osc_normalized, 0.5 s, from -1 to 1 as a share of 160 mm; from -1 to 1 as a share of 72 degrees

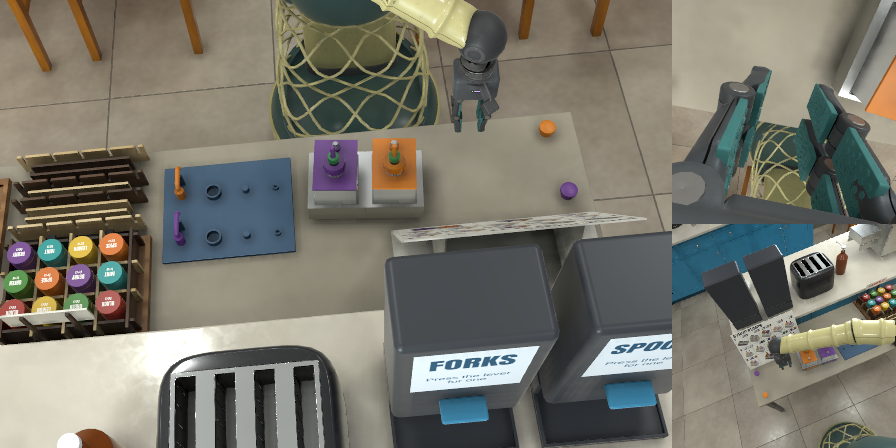R 658 218 998, 1 1 -100, -6 -100 -1, 32. Camera 1534 -12 2289, -46 -3 -89, 5 100 -5

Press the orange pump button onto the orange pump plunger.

[-0.060, 0.167, -0.001, 0.001, 0.000, 0.032, 0.43]
